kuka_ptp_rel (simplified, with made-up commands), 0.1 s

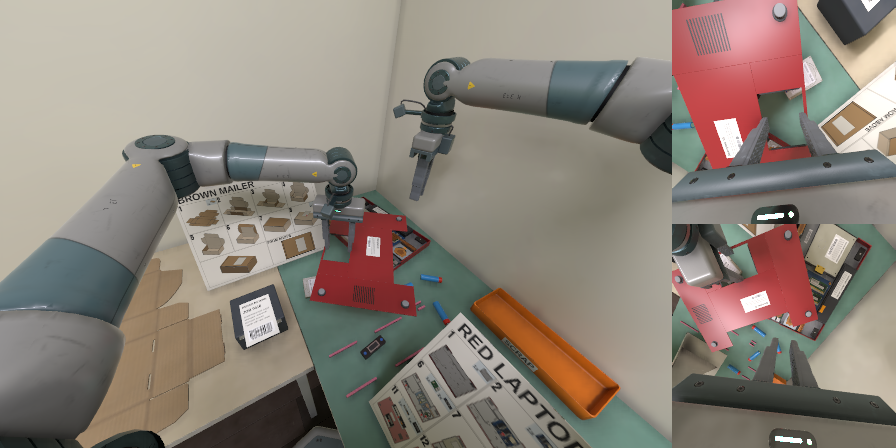R joints 112 23 -104 79 -69 89 -9, 680 -129 286, -1 0 -100, 89 -46 -1, 22. L joints 94 24 -98 99 -88 83 -107, 605 73 127, 1 0 -100, 2 100 0, 57. Torso joints 685. Base. Head 8 41. Camera 141 12 618, 75 11 -65, 15 -99 0

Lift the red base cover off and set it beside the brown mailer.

R: PTP_REL {A1 -1.81, A2 -0.28, A3 -0.93, A4 -1.25, A5 -0.93, A6 -1.65, A7 0.54}
L: PTP_REL {A1 0.49, A2 3.34, A3 0.13, A4 3.92, A5 0.10, A6 0.36, A7 -2.46}
L: GRIP(67.7)
